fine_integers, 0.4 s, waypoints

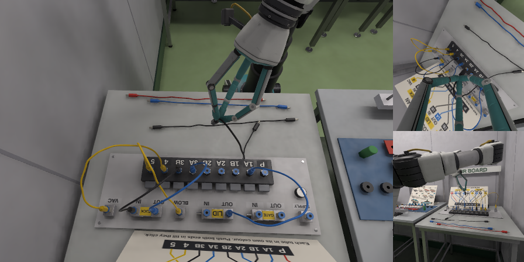R 536 -329 256, 31 -36 -88, -9 91 -40, 0, tips 0 -4 199, 2 4 200, -5 5 200. Base. Camera 762 -381 654, -43 0 -90, 3 100 -1
53632,-32888,25605,-2237,27886,-5706,0,0,-406,19937,228,366,20029,-465,498,20018,0,0,0

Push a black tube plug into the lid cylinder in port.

63351,-29493,21528,1991,26088,-5041,626,0,779,19531,-1254,-728,19343,919,-519,19367,3,-3,-2
